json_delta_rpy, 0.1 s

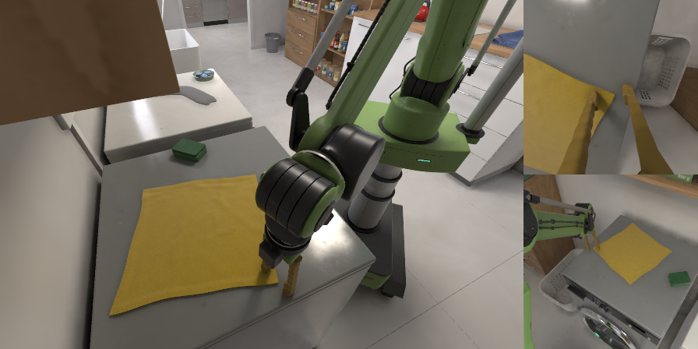R 744 -275 18, -2 -6 -100, 42 91 -6, 43. Camera 943 -226 496, -67 -27 -69, -36 93 -1

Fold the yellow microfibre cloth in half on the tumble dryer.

{"arm": {"position": {"x": 0.1, "y": -0.9, "z": -0.6}}}
